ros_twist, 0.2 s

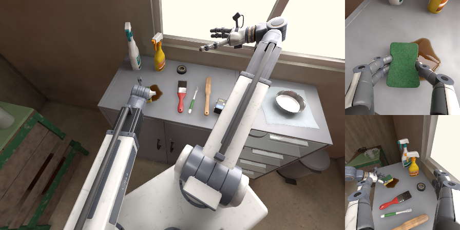R 478 -502 310, 75 54 -39, 54 -84 -12, 126, tips 0 -75 146, 12 74 147, -12 74 147. L 583 -205 32, 58 -23 -78, -39 -92 -1, 46, tips 0 33 146, 12 -29 147, -12 -31 147. Camera 19 -38 736, 45 -28 -85, -53 -85 0

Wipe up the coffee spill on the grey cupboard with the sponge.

right_twist: {linear: {x: 0.000, y: 0.000, z: 0.000}, angular: {x: 0.00, y: 0.00, z: 0.00}}
right_gripper: {position: 0.126}
right_thumb: {thumb_x: 0.000, thumb_y: 0.000, thumb_z: 0.000}
right_index: {index_x: 0.000, index_y: 0.000, index_z: 0.000}
right_middle: {middle_x: 0.000, middle_y: 0.000, middle_z: 0.000}
left_twist: {linear: {x: -0.002, y: -0.003, z: -0.007}, angular: {x: 0.00, y: 0.00, z: 0.00}}
left_gripper: {position: 0.031}
left_thumb: {thumb_x: 0.000, thumb_y: 0.000, thumb_z: 0.000}
left_index: {index_x: 0.000, index_y: 0.000, index_z: 0.000}
left_middle: {middle_x: 0.000, middle_y: 0.000, middle_z: 0.000}
